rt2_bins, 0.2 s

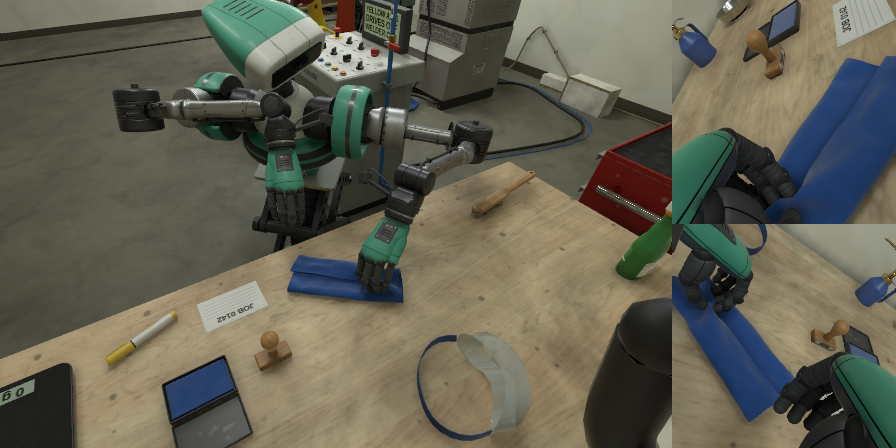R 415 153 106, 0 0 -100, 90 44 0, 38, tips 15 20 124, 21 74 126, 4 73 125, -13 75 122, -28 77 109. L 484 342 24, 5 -2 -100, -94 35 -5, 8, tips 16 -41 120, 21 -62 124, 4 -66 124, -13 -65 122, -27 -67 110. Camera 991 409 624, -72 -20 -67, -27 96 -1

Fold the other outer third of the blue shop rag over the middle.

0 128 128 128 128 128 128 154 128 128 128 128 128 128 128 128 128 128 128 128 128 128 128 125 129 128 128 128 128 245 128 127 128 128 130 128 128 128 128 128 129 128 128 130 128
